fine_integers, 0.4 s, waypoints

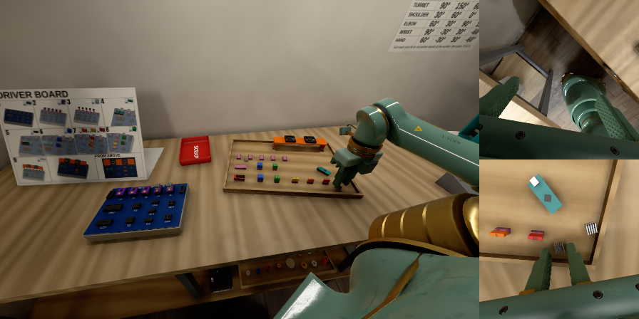R 254 -507 41, 0 0 -100, -39 -92 0, 23. L 451 359 237, 0 0 -100, 0 -100 0, 110. Base. Head -38 40. Camera 182 -52 413, 61 -47 -64, -61 -79 0
25412,-50748,4135,30791,-6232,-18,2301,45141,35914,23663,31415,19,-11,11000,0,0,0,-6573,6965

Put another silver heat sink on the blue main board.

25353,-50685,2657,30843,-5963,-24,2301,45150,35930,23658,31414,19,-2,11000,9,9,1,-6568,6963
